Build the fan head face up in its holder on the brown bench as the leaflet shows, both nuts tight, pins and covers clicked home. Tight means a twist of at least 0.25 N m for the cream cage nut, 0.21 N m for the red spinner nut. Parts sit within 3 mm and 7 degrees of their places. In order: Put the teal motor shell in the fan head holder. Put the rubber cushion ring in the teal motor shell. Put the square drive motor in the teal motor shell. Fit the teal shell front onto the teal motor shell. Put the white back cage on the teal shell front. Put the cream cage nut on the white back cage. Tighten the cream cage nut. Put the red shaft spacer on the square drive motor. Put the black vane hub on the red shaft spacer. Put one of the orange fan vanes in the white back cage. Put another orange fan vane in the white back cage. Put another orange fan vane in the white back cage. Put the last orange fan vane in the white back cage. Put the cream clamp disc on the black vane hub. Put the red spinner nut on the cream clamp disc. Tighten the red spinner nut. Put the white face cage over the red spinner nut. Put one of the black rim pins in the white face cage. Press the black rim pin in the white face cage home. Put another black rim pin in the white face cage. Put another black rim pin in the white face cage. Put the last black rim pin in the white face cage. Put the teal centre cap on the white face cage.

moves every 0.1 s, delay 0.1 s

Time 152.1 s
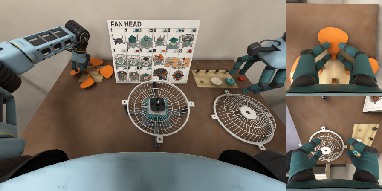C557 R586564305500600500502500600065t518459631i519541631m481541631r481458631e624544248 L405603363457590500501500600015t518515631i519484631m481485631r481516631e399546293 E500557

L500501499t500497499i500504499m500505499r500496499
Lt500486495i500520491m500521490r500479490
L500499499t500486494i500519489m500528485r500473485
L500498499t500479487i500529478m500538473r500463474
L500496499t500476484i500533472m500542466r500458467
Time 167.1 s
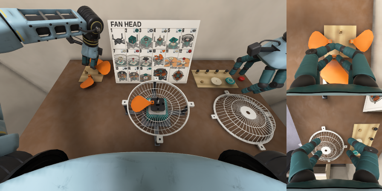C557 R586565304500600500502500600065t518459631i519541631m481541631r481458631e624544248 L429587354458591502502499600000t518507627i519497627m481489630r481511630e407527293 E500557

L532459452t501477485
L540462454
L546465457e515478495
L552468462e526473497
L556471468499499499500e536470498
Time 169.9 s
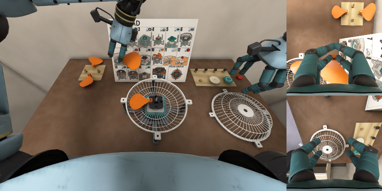C557 R586564305500600500502500600065t518459631i519541631m481541631r481458631e624544248 L471563337459591501501500600000t519507627i519497627m481489630r481511630e431511292 E500557

B491495500
B491494500
B491494500
B491495500
B492495500
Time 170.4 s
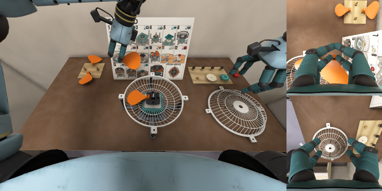C557 R586564305500600500502500600065t518459631i519541631m481541631r481458631e624544248 L471563337459591501501500600000t519507627i519497627m481489630r481511630e431511292 E500557

B493496500
B494496500
B495497500
B496498500
B497499500
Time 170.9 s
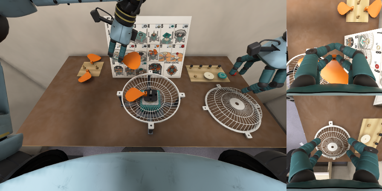C557 R586564305500600500502500600065t518459631i519541631m481541631r481458631e624544248 L471563337459591501501500600000t519507627i519497627m481489630r481511630e431511292 E500557

B497498500
B491494500
B479487499
B470482499
B471483500
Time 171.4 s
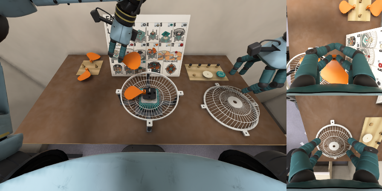C557 R586564304500600500502500600065t518459631i519541631m481541631r481458631e626544245 L471563337459591500501500600000t519507627i519497627m481489630r481511630e432511289 E500557

B482489500
hold
hold
hold
hold
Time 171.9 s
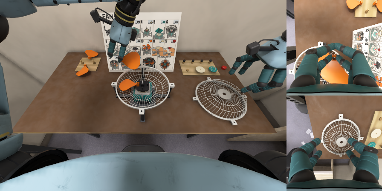C557 R585564305500600500502500600065t518459631i519541631m481541631r481458631e623544249 L470563337459591501501500600000t519507627i519497627m481489630r481511630e430511293 E500557

hold
hold
hold
hold
hold
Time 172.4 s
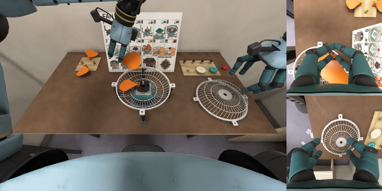C557 R586564305500600500502500600065t518459631i519541631m481541631r481458631e624544248 L471563337459591501501500600000t519507627i519497627m481489630r481511630e430511293 E500557

hold
hold
hold
hold
hold
